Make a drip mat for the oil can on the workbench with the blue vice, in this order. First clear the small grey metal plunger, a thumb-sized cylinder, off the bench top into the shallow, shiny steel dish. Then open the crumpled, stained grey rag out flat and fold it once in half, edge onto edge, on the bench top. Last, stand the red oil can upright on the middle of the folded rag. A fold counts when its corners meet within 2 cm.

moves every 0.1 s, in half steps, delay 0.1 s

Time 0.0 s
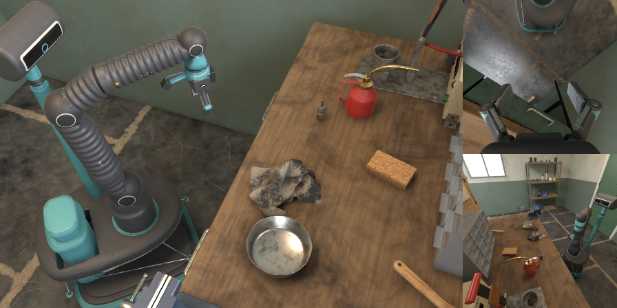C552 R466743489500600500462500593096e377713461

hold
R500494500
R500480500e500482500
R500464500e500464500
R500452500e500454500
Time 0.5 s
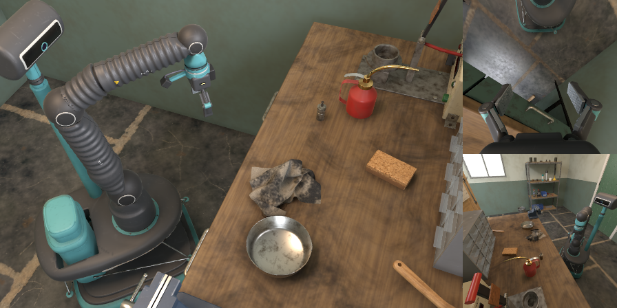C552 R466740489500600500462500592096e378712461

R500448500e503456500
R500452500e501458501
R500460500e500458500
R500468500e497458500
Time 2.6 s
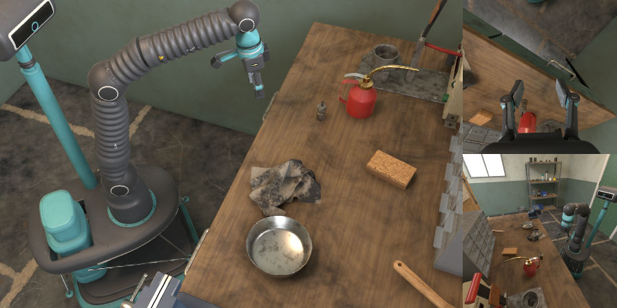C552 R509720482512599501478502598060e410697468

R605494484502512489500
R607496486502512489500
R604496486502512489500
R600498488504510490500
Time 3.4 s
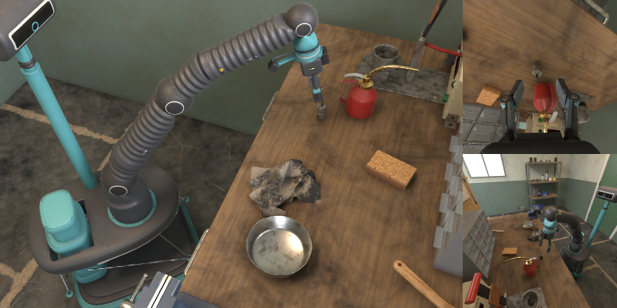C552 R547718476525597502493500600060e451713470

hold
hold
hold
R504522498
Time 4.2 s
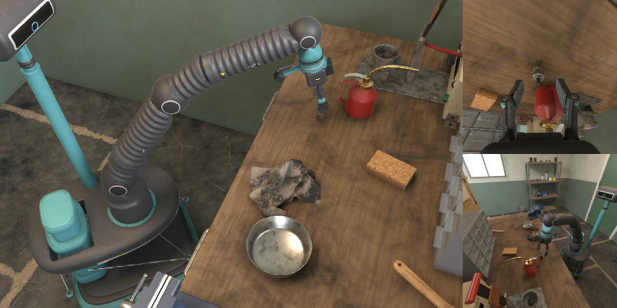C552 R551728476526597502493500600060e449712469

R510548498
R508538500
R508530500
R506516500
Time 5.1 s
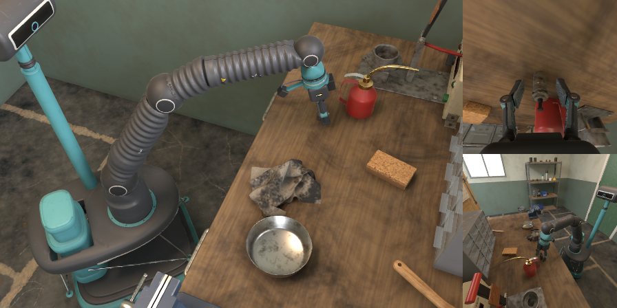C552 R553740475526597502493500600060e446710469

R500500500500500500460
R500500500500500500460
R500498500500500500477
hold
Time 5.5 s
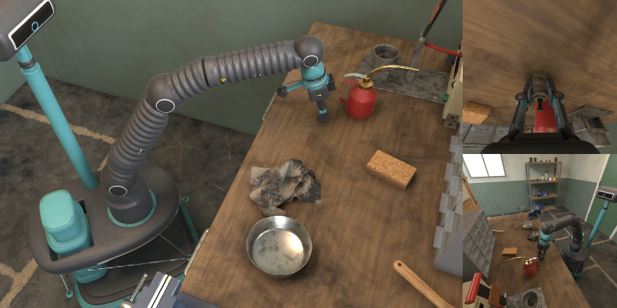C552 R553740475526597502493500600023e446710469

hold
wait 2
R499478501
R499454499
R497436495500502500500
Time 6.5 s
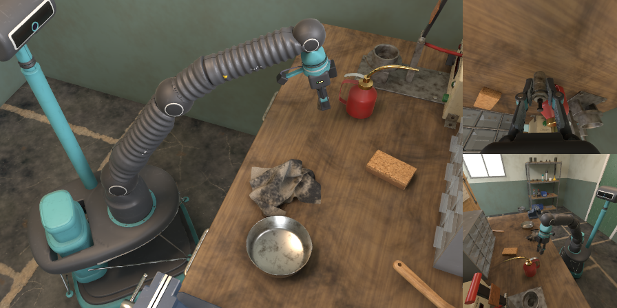C552 R552725471526597501496500600023e451713468

R467492403499518501500
R465498398500520500500
R465500398500520500500
R465498398499520501500
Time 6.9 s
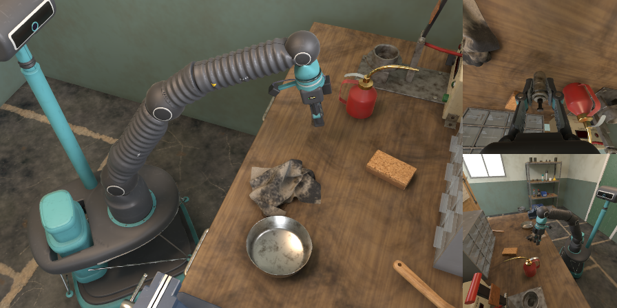C552 R545722452525597498509499600023e445710461

R464500400499520501500
R464500400499520501500
R464498400499520501500
R465498398499520501500
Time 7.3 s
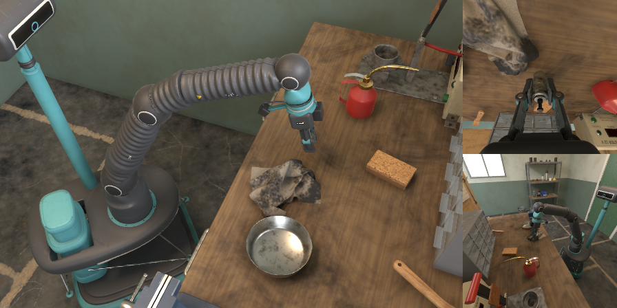C552 R537722431524597495523499597023e439707454

R465498398500520500500
R465500398499520499500
R464500400497522500500
R464498400497522500500
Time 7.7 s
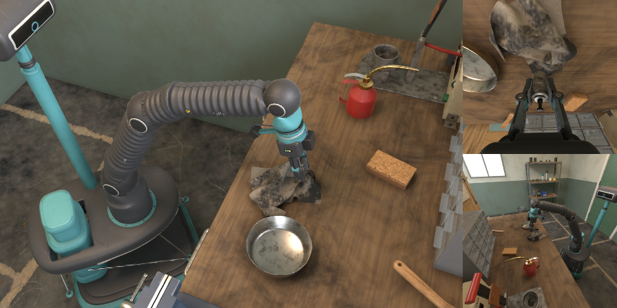C552 R530722409523597492537499593023e436706448

R466500400500520500500
R465500398500520500500
R466500400497520500500
R467500405497518500500
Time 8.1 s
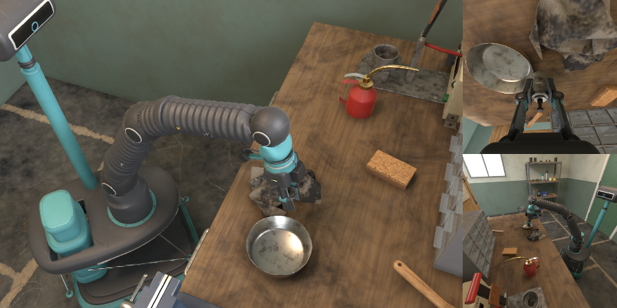C552 R522722388522597488551499586023e436708440

R469500415499516499500
R478500435499514499500
R485498457499510499500
R493500481
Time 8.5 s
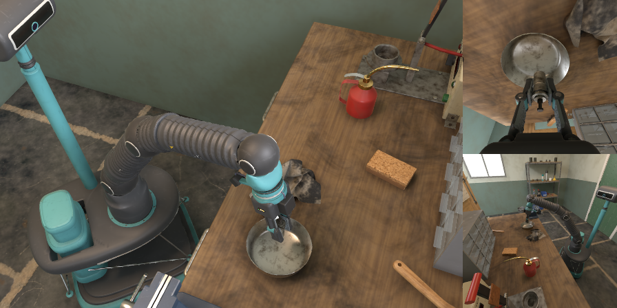C552 R516723370521597485561500579023e437712431

R495498493
hold
hold
hold
R500518500
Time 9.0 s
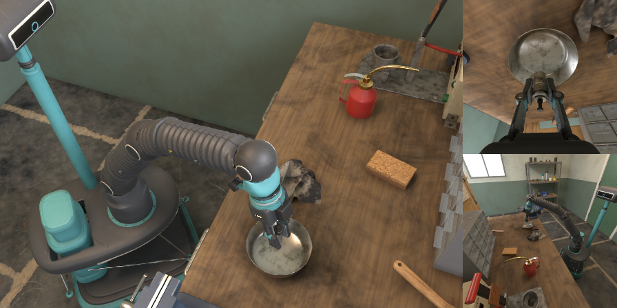C552 R515722367521597484562500578023e437712430

R500538497
R498550496
R498550496
R497544497
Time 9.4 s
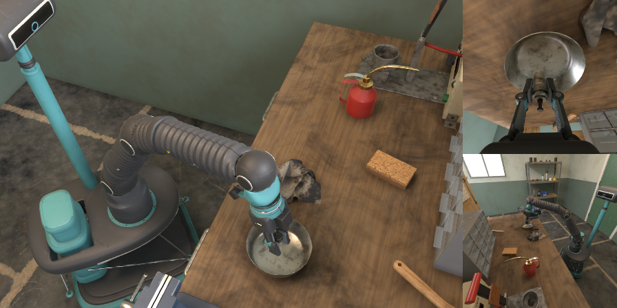C552 R515731367520597484562500578023e434710432

R499532499
R500524500
R500520500500500500527
hold
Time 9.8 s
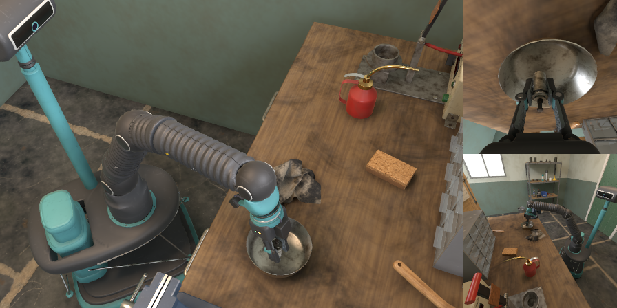C552 R515738366520597484562500578023e431708434

hold
hold
R500500500
hold
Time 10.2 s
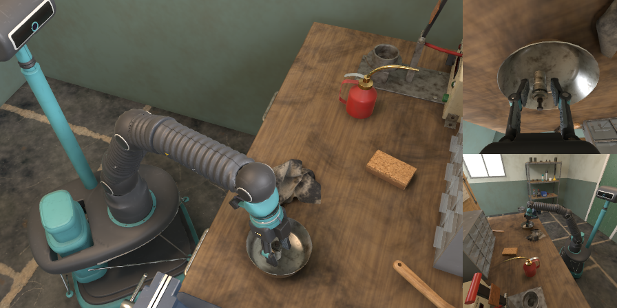C552 R515739366521597484562500578049e431708434

hold
hold
R499480501
R499456501499500499500
R499434501497500497500
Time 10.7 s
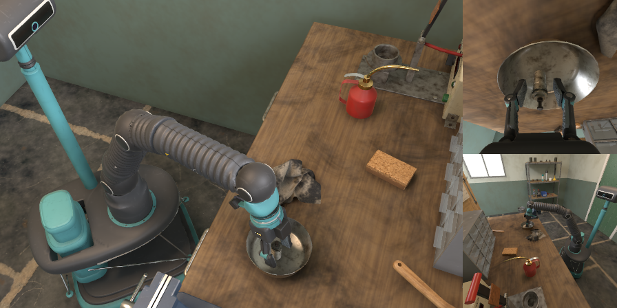C552 R515737366520597484562500578050e431708434

R499424507497498497480
R504434531499488504500
R510458558504478514500
R516492581508468521500
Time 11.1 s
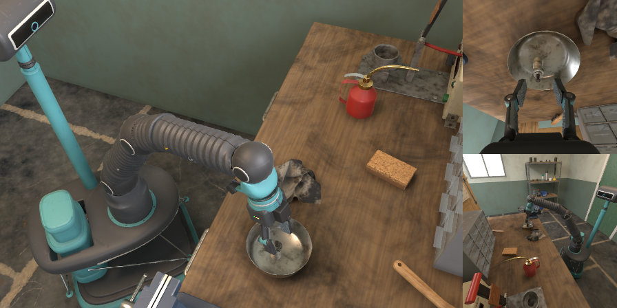C552 R515723369521596483560501580050e435710432

R519518592511462526500
R518528594513462525500
R517528585514466523500
R511518566512474516500
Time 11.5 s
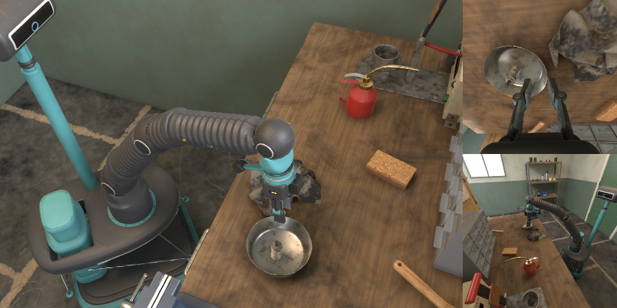C552 R519724387508599493538503593030e441713435

R509514543509482511500
R503506521504490504500
hold
hold
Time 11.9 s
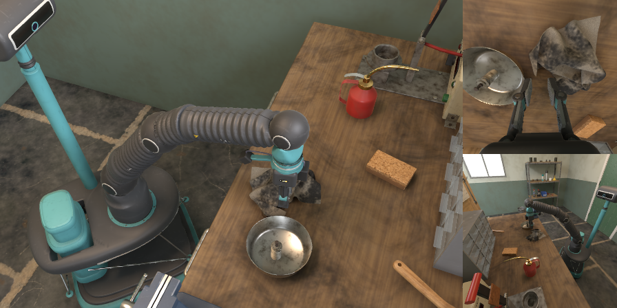C552 R520727397500600500524500597030e445714438

R500500500501500501500
hold
R500500500
hold
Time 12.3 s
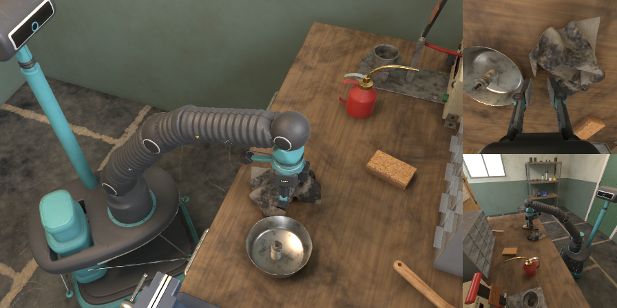C552 R520727397500600500524500597030e445714437

R500506500492500500492
R500516503479496503500
R497526506469494507500
R497536503465494509500
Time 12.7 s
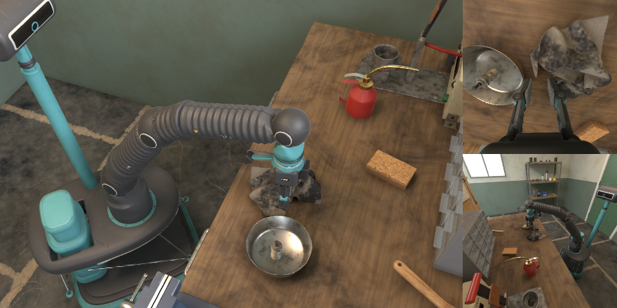C552 R520730397498600491522509597030e443712440

R499540499469496507500
R497536497479496503500
R498532493489498501500
R498528493
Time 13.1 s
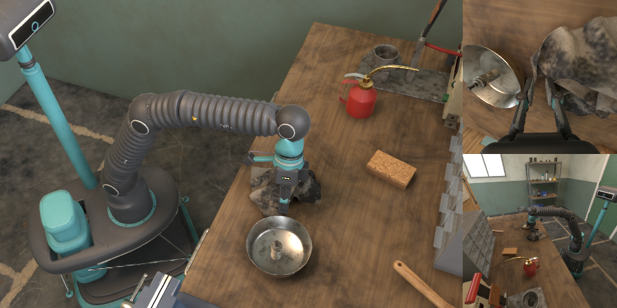C552 R520738397495596472518528594022e437707447

R500520494
R499508499
hold
hold
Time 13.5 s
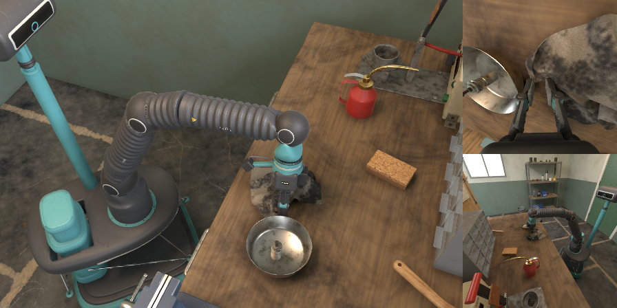C552 R520741396495596472518529594022e436706448

R499500499500500500490
R500500497500500500490
R501502499500500500490
R500502500
R500500500500500500494
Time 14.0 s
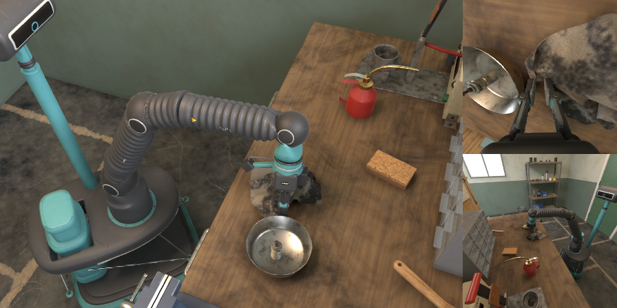C552 R520741396495596472518529594012e436706448

R500498500500500500494
R500500500500500500494
hold
R500500500500500500495
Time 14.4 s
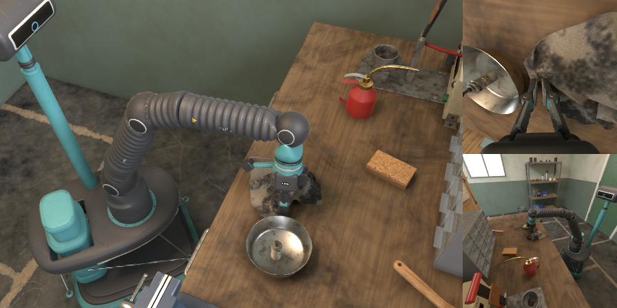C552 R520741396495596472518529594002e436706448

hold
hold
hold
hold
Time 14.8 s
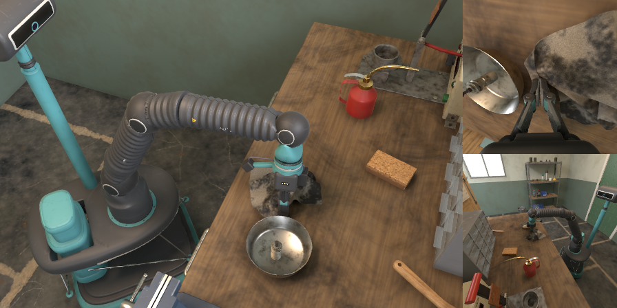C552 R520741396495596472518529594000e436706448

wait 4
R499498499
hold
hold
R500492503504500498500
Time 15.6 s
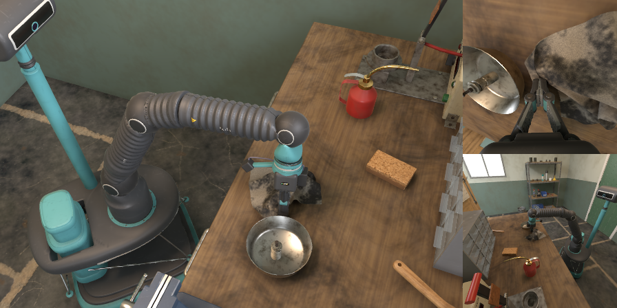C552 R520741396495596472518529594000e436706448

R503474508511500497500
R507454517519502493500
R510438525526502489500
R513430533527502484500
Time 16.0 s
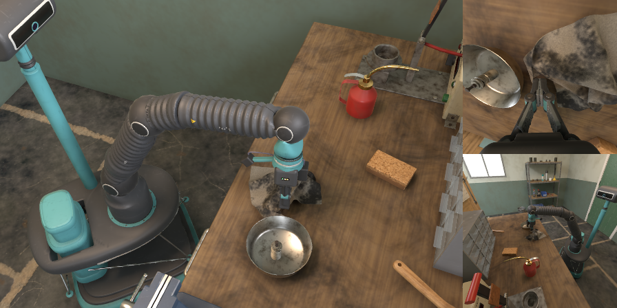C552 R521734398498598481520519596000e437708446

R515428540523504483500
R517432550516504479500
R520436558506504476500
R522438565499504472500
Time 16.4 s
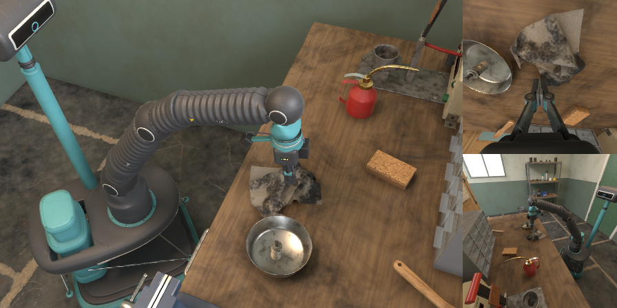C552 R524720407512599495524502597000e441710444

R523442567497504470500
R522444565496506472500
R520446561496506472500
R517456553496504478500
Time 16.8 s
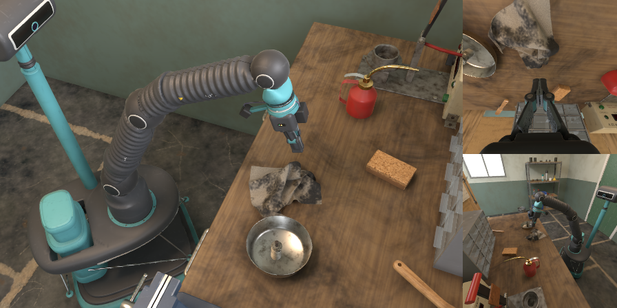C552 R529708421531595491527500596000e435706451

R510468536496502483500
R508482521498500490500
R502490510500500494500
hold
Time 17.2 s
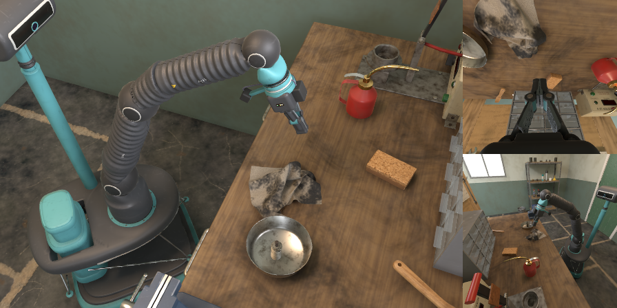C552 R531701428540591488529499596000e431703455

hold
hold
R497508489495488506528
R493518478486472512500
R490530464480454519500
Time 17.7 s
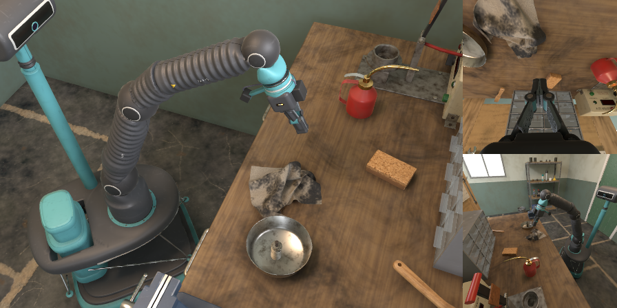C552 R531702427540591488526501597000e431703455

R485536454474440525500
R484544443472430531500
R483544441471424536500
R481548440474420538500
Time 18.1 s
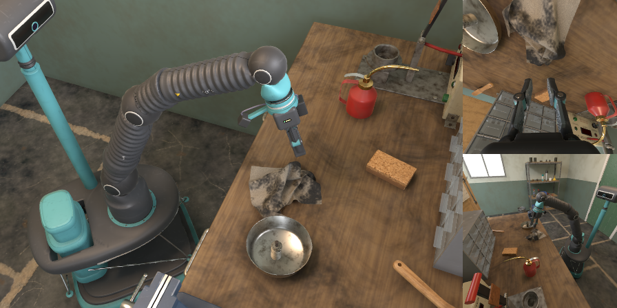C552 R528709418529595487484519597028e433705452

R481548440478420537500
R481546440482418538500
R483544441486420539500
R484542446489428536500
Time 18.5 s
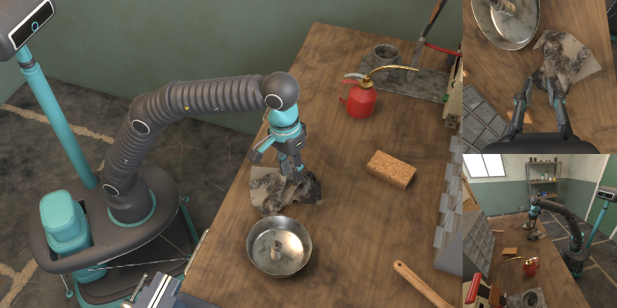C552 R524719405512598483428520567028e438708447

R486534455493440529500
R489524471497456521500
R493516481498472514500
R498508490499486507500
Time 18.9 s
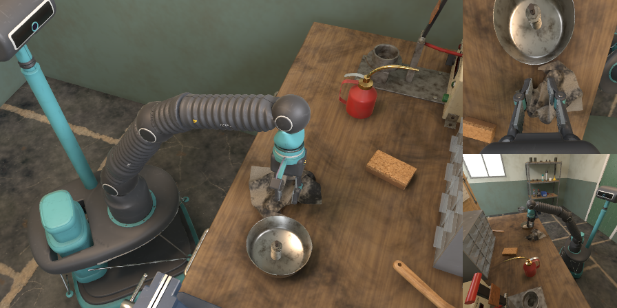C552 R521727396499598480404504528028e442711443

hold
hold
hold
R498516496504490501503
R498536490507482501503
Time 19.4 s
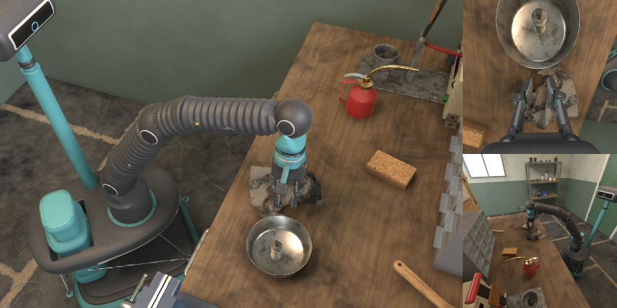C552 R521728395497598480402501522028e443711443

R498546490508480500503
R498544493508484500500
R498540496506488500500
R500536497
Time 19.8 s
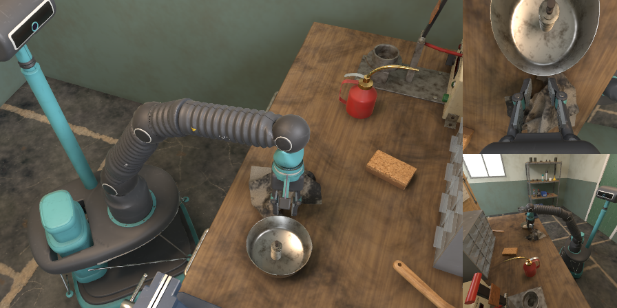C552 R520736393498599485400500510031e440710442

R500530500
R500526500500500500489
R496514502
R492510500500500500479
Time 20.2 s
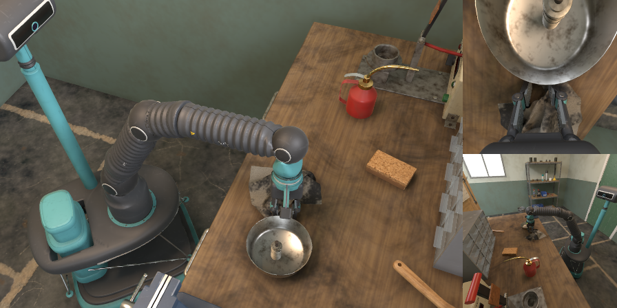C552 R520742392499599486400500507031e438708443

R489508501
R489506501500500500468
R490506499
R492506500
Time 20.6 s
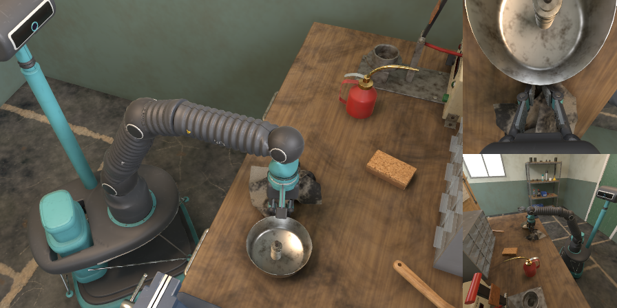C552 R518743393499599486400499507010e435707444

hold
hold
R499508499
hold
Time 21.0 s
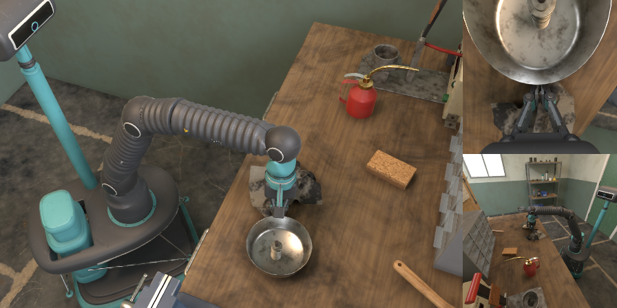C552 R517742393499599486400500507002e434706444

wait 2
R502488507504492498500
R505466512508484500500
R507442519510476498500
R510430525511472497500
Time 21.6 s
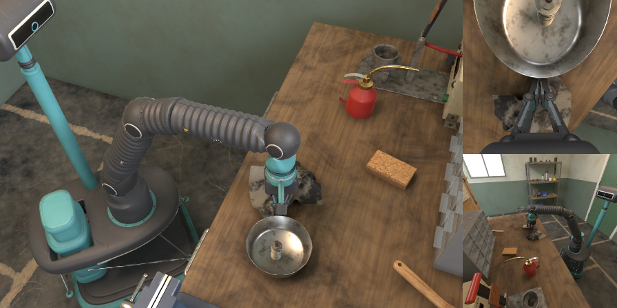C552 R517738395500599489400500499002e435707444

R513426533510468492500
R516432539505464491500
R518432551499458486500
R525436562495454482500
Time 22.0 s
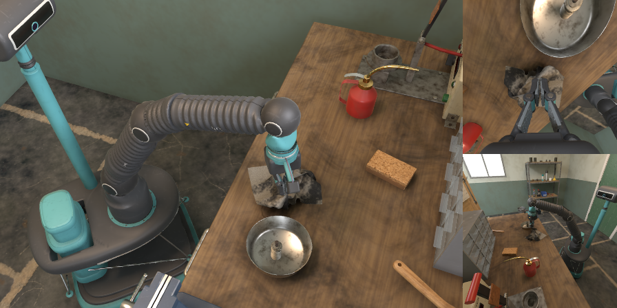C552 R520723402508600495403506475002e439709442

R525436571489452479500
R526440572486450477500
R524440570483452477500
R523446564482458478500
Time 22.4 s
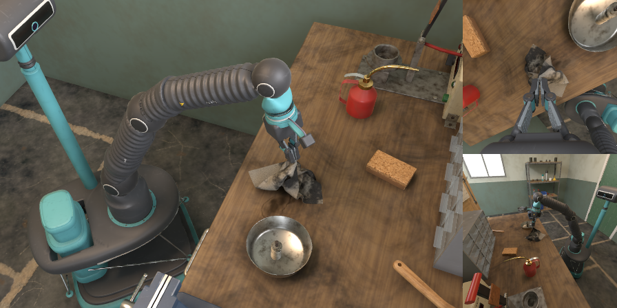C552 R526710416525597492420516442002e436707449

R520458550485468484500
R513472533491478489500
R507488517495488493500
hold
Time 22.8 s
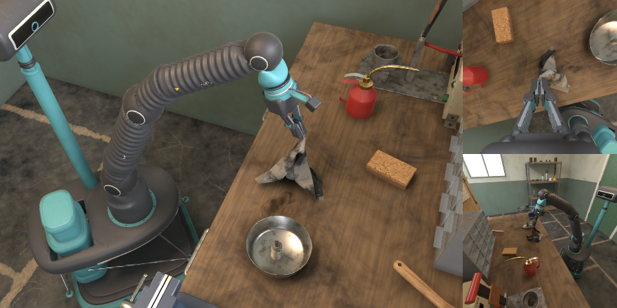C552 R529702426536593489436516425002e433704454

hold
hold
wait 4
R508508518500496503500
R518518537500492506500
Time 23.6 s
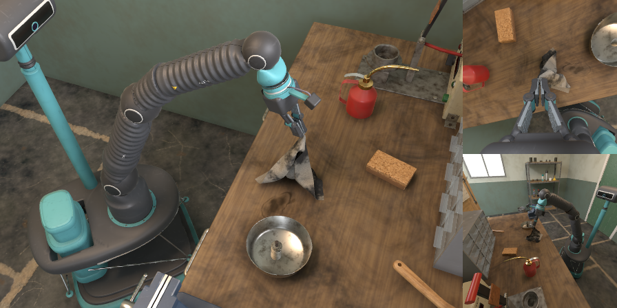C552 R529702426537592489436517425002e432704454

R526528558500490508500
R531534571503488508500
R534540579503486508500
R535540580503486508500
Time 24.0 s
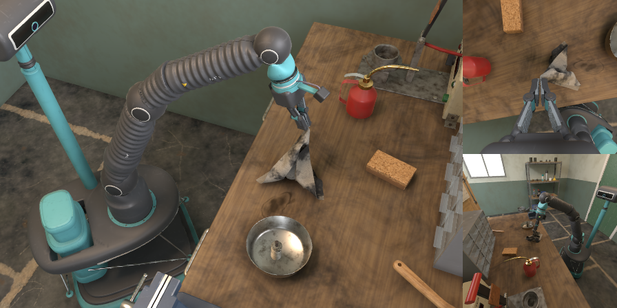C552 R534707437533594492441514421002e436705457

R534540579502486510500
R534544576503486511500
R529546566503488511500
R523546555503490511500
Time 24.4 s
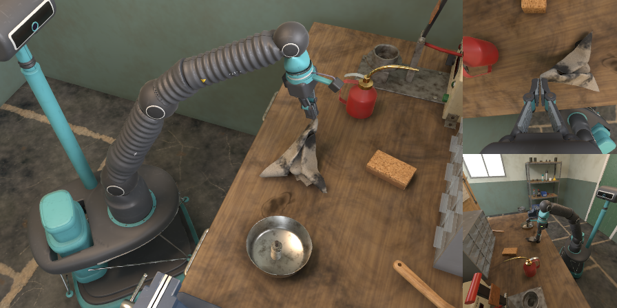C552 R542716453527596497448511415002e443708462

R519548547502492513500
R518550543499492513500
R516554542499492513500
R515554540501494514500
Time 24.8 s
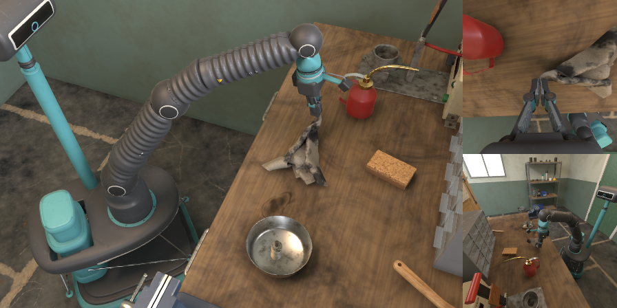C552 R546726464518598499453508412002e449712465

R516554539501494514500
R516552539501494514500
R513542533501494511500
R510532525500496508520
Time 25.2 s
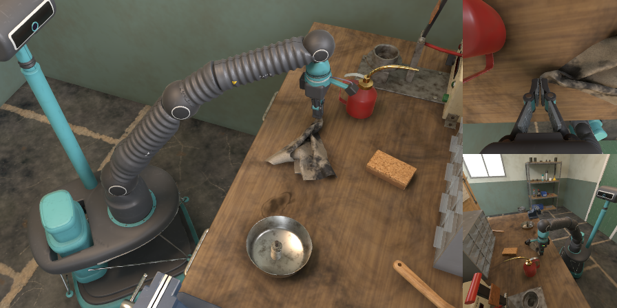C552 R549737472508600500456503410002e456717469

R506516511
hold
R501500499
R503498497
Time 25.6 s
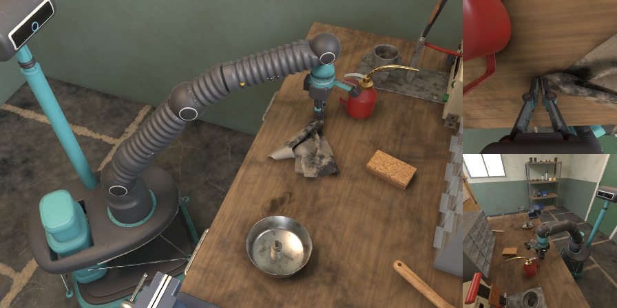C552 R551742476504600500458502409009e459719470

hold
R501496499501500499506
R501482499501500493500
R500464494501500484500
